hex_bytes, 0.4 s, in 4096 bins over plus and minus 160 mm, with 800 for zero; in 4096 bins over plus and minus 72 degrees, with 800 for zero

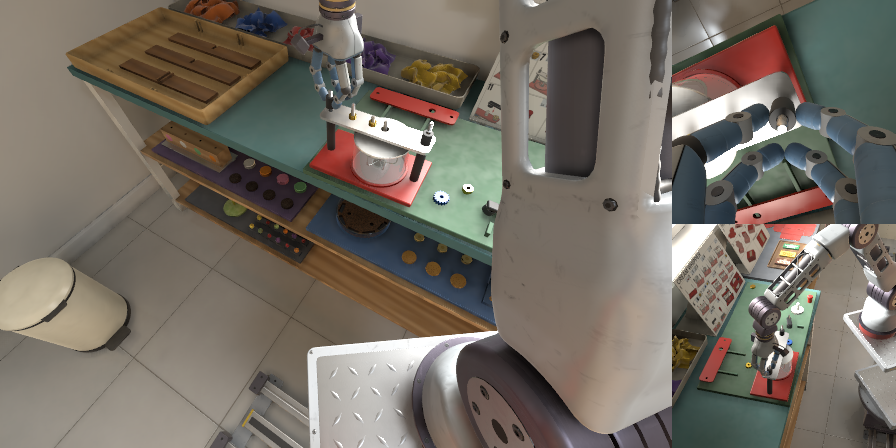R 2 373 568, 0 100 0, -64 0 77, 19, tips 18 -18 146, 18 17 146, -18 8 147, -18 -8 146. Head -5 56. Camera 534, 0 83 55, 100 0 0

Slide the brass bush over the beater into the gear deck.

8017FD782800800800B4F8007968018008678018008C17FF8007427FF800800
